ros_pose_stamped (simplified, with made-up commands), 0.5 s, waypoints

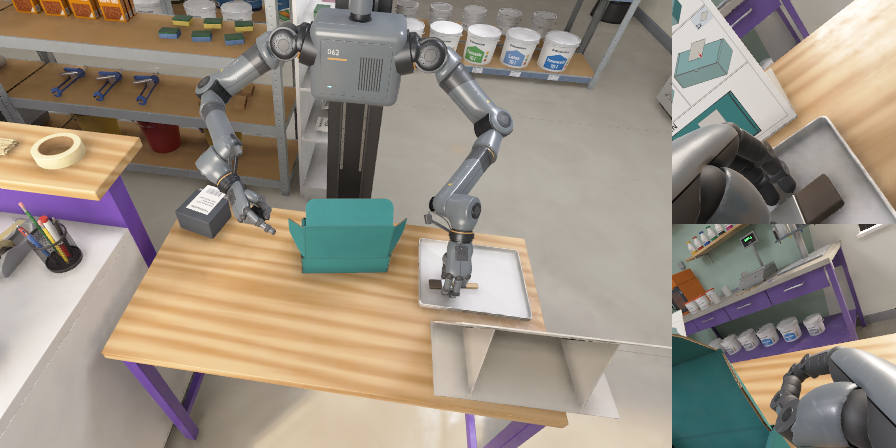R 576 -164 962, -9 88 -47, 100 7 -6, 0, tips 35 77 94, 30 110 121, 6 41 65, -13 38 60. L 625 330 820, 0 -1 -100, -100 -9 0, 39, tips 17 -18 124, 26 -74 125, 6 -74 125, -13 -40 67. Base. Camera 1311 75 1752, -68 -6 -73, -13 99 3
right_pose: {position: {x: 0.5762, y: -0.1636, z: 0.9622}, orientation: {x: -0.596, y: -0.618, z: -0.332, w: 0.391}}
right_gripper: {position: 0.0000}
right_thumb: {thumb_x: 0.0354, thumb_y: 0.0771, thumb_z: 0.0943}
right_index: {index_x: 0.0295, index_y: 0.1101, index_z: 0.1207}
right_middle: {middle_x: 0.0056, middle_y: 0.0406, middle_z: 0.0645}
right_ring: {ring_x: -0.0130, ring_y: 0.0375, ring_z: 0.0596}
left_pose: {position: {x: 0.6253, y: 0.3304, z: 0.8202}, orientation: {x: 0.737, y: -0.676, z: 0.001, w: 0.003}}
left_gripper: {position: 0.0388}
left_thumb: {thumb_x: 0.0166, thumb_y: -0.0184, thumb_z: 0.1238}
left_index: {index_x: 0.0260, index_y: -0.0737, index_z: 0.1247}
left_middle: {middle_x: 0.0056, middle_y: -0.0737, middle_z: 0.1245}
left_ring: {ring_x: -0.0131, ring_y: -0.0399, ring_z: 0.0671}
base: {forward: 0.0000, left: 0.0000, turn_left: 0.000}

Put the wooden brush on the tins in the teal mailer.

right_pose: {position: {x: 0.5767, y: -0.1633, z: 0.9619}, orientation: {x: -0.596, y: -0.618, z: -0.332, w: 0.391}}
right_thumb: {thumb_x: 0.0355, thumb_y: 0.0771, thumb_z: 0.0943}
right_index: {index_x: 0.0293, index_y: 0.1096, index_z: 0.1206}
right_middle: {middle_x: 0.0056, middle_y: 0.0406, middle_z: 0.0644}
right_ring: {ring_x: -0.0128, ring_y: 0.0376, ring_z: 0.0595}
left_pose: {position: {x: 0.6255, y: 0.3312, z: 0.8196}, orientation: {x: 0.734, y: -0.679, z: 0.001, w: 0.002}}
left_gripper: {position: 0.0130}
left_thumb: {thumb_x: 0.0165, thumb_y: -0.0265, thumb_z: 0.1239}
left_index: {index_x: 0.0255, index_y: -0.0642, index_z: 0.1247}
left_middle: {middle_x: 0.0056, middle_y: -0.0640, middle_z: 0.1245}
left_ring: {ring_x: -0.0133, ring_y: -0.0399, ring_z: 0.0662}
base: {forward: 0.0003, left: 0.0000, turn_left: 0.000}
